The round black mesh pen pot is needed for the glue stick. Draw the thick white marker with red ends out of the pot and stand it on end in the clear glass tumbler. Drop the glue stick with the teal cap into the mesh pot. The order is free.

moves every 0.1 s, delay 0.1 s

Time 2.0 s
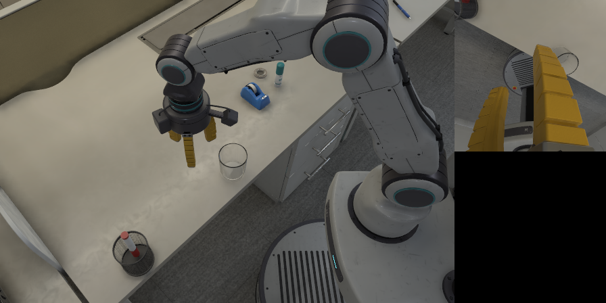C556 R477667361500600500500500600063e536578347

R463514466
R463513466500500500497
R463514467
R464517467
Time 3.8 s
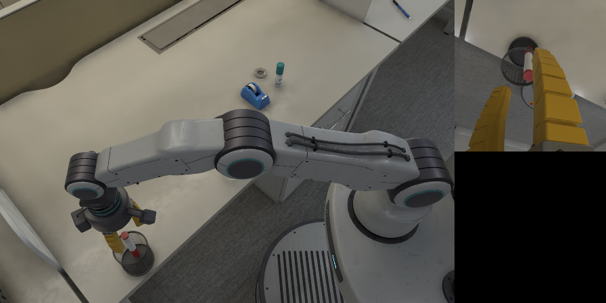C556 R442695328500600500500500600057e506617332

hold
hold
R500507499500500500491
R500514498500500500481
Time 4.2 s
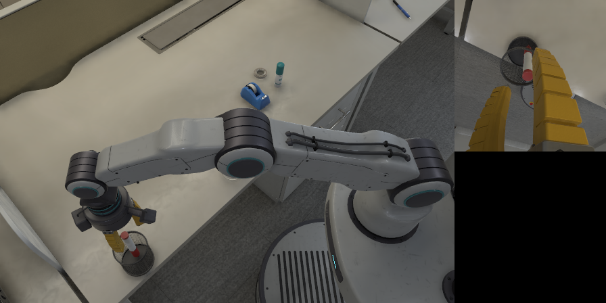C556 R442696328500600500500500600057e506617332

R500519499
R501520500500500501460
R501516501500500501460
R501511501500500500461
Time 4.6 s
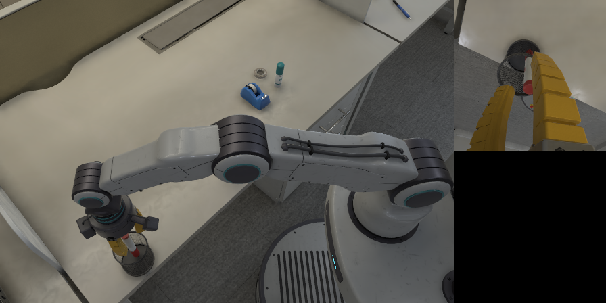C556 R442704328500600500500500600039e505620331

R500505501
hold
hold
R501500500
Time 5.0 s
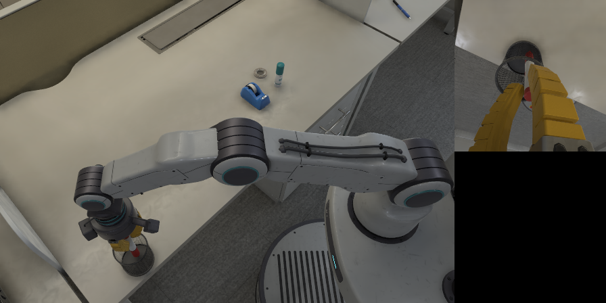C556 R442705328500600500500500600015e504622331

hold
hold
R500491501500500500495
R500479501
